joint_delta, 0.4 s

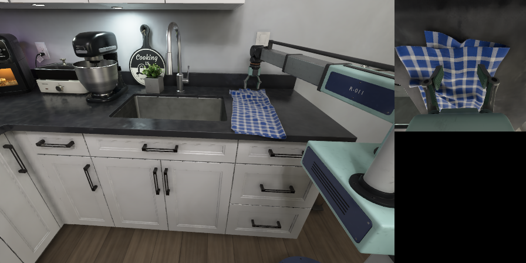R joints -15 92 217 216 0 -91 15, 917 231 956, 2 0 -100, 1 -100 0, 73. Torso joints 656. Base. Camera -343 532 1314, 87 5 -50, 6 -100 1

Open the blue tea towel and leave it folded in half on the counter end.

R485509505505503486324495 B500500500
